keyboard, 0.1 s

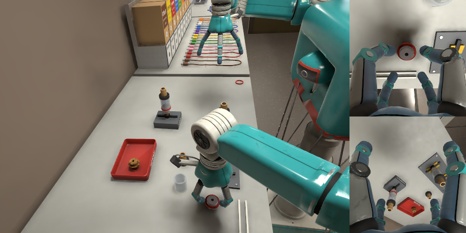R 129 308 726, 0 100 0, -16 0 -99, 126, tips 0 -73 123, 72 0 123, 0 72 123, -72 0 123. L 48 496 297, 0 100 0, -54 0 84, 54, tips 0 34 123, 34 0 123, 0 -34 123, -34 0 123. Base. Camera 564, -6 63 78, 99 10 0

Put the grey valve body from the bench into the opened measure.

L> a1 f8 w1 x1
